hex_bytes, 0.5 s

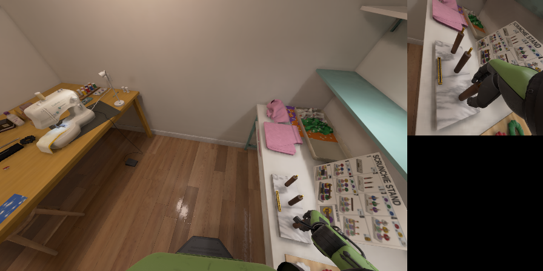R 452 715 115, 0 100 0, 77 0 64, 39, tips 15 20 124, 23 74 125, 7 73 125, -10 40 66. Base. Head 5 48. Camera 1581, 0 74 67, 100 0 0

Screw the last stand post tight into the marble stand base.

8027FF80480780633398C800800800800800800800800800800800800800800800800800
